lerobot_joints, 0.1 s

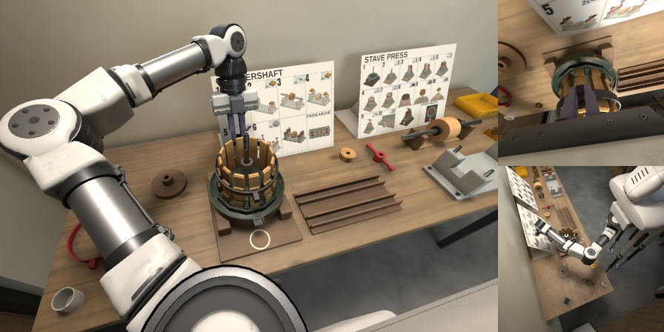R joints -38 106 85 97 58 102 -61, 676 -108 1029, -30 0 -95, -1 -100 0, 14. Torso joints 630. Base. Camera 245 -21 1417, 63 -17 -76, -26 -96 0
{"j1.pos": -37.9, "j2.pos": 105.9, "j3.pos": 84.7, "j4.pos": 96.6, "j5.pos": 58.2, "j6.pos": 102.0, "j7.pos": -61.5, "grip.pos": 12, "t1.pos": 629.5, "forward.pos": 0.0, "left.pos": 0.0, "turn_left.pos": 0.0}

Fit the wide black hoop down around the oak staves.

{"j1.pos": -37.8, "j2.pos": 105.1, "j3.pos": 85.4, "j4.pos": 96.7, "j5.pos": 58.5, "j6.pos": 101.6, "j7.pos": -61.4, "grip.pos": 0, "t1.pos": 629.6, "forward.pos": 0.0, "left.pos": 0.0, "turn_left.pos": 0.0}
